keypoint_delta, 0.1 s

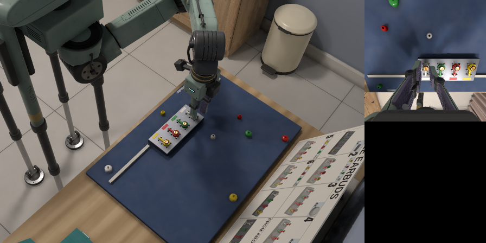R 114 934 695, 0 100 0, -64 0 -77, 17. Base. Camera 1006, 6 82 57, 100 -8 0

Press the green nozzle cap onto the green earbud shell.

R525490493506500508494500492
